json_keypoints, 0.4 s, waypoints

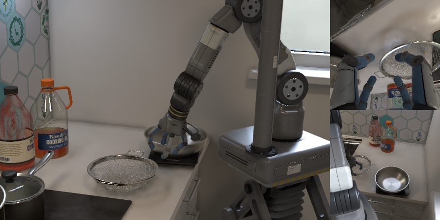R 188 317 972, 35 12 -93, 42 87 27, 56, tips 0 -35 123, 34 0 123, 0 35 123, -35 0 123. Camera -1138 1142 1587, 81 -50 -30, -52 -85 2
{"arm": {"points": [145.9, 302.8, 1083.9, 172.0, 284.2, 962.1, 203.8, 350.2, 982.6], "thumb": [0.0, -34.6, 123.0], "index": [34.4, 0.0, 123.2], "middle": [0.0, 34.8, 122.8], "ring": [-34.8, 0.0, 123.1]}}

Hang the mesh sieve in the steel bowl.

{"arm": {"points": [112.7, 339.3, 1060.3, 141.2, 326.8, 938.4, 154.4, 398.9, 957.6], "thumb": [0.0, -35.0, 122.7], "index": [35.2, 0.0, 122.4], "middle": [0.0, 35.1, 123.1], "ring": [-34.6, 0.0, 123.1]}}
